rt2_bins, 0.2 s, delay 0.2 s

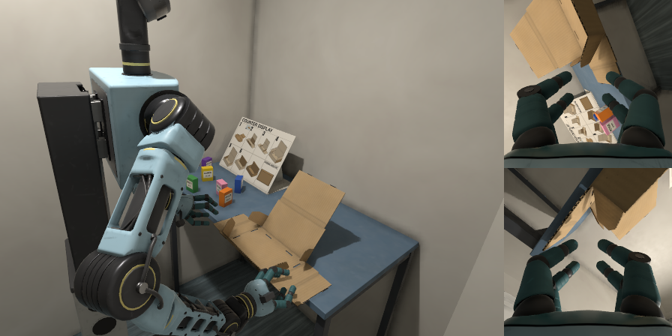R 320 -295 859, 98 19 -11, -5 68 73, 26, tips 19 -21 131, 19 21 131, -19 21 131, -19 -21 131. L 274 75 886, 88 -20 -43, -31 44 -84, 46, tips 19 32 131, 19 -30 130, -19 -30 131, -19 30 131. Base. Camera -121 -760 1457, 51 76 -39, 84 -54 6

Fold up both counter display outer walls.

0 125 122 112 178 130 117 175 128 127 128 128 129 128 128 129 128 128 127 128 142 130 108 100 102 155 231 128 126 128 128 129 128 128 130 128 128 127 128 128 128 128
